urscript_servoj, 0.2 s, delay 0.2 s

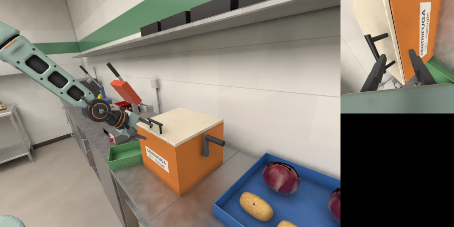R joints -26 19 -21 127 1 -14 -82, 612 50 263, 76 -1 -65, -65 0 -76, 50. Torso joints 255. Camera 324 -502 562, 56 75 -35, 78 -62 -10
servoj([-0.4526, 0.3277, -0.3716, 2.2197, 0.0227, -0.2484, -1.4388])
rq_move(94)
set_torso([0.255])

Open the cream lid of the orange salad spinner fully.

servoj([-0.4329, 0.3421, -0.3607, 2.1571, 0.0033, -0.2255, -1.4240])
